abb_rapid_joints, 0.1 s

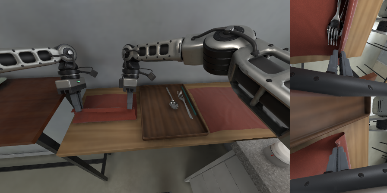R joints 96 1 -113 58 -44 87 -39, 423 32 43, -49 12 -86, -87 1 50, 2. L joints 97 40 -110 78 -61 99 -55, 425 239 49, -50 -5 -87, -87 1 50, 6. Torso joints 430. Base. Head -5 45. Camera 121 -7 396, 70 -6 -71, -9 -100 0
T_ROB_R: MoveAbsJ [96.0,0.5,-113.4,58.3,-43.8,86.7,-38.6], vmax, fine, tool0;
T_ROB_R: g_MoveTo 1.8;
T_ROB_L: MoveAbsJ [97.2,39.7,-110.4,77.9,-61.5,98.7,-54.9], vmax, fine, tool0;
T_ROB_L: g_MoveTo 6.4;
Set_torso [430.5];
Set_base [0.0,0.0,0.0];
Set_head [-5.0,45.0];

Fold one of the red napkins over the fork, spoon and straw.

T_ROB_R: MoveAbsJ [96.4,0.6,-113.4,58.6,-44.2,86.4,-38.5], vmax, fine, tool0;
T_ROB_R: g_MoveTo 0.0;
T_ROB_L: MoveAbsJ [97.2,39.6,-110.3,77.3,-61.6,98.8,-55.3], vmax, fine, tool0;
T_ROB_L: g_MoveTo 6.7;
Set_base [-0.1,0.1,0.0];
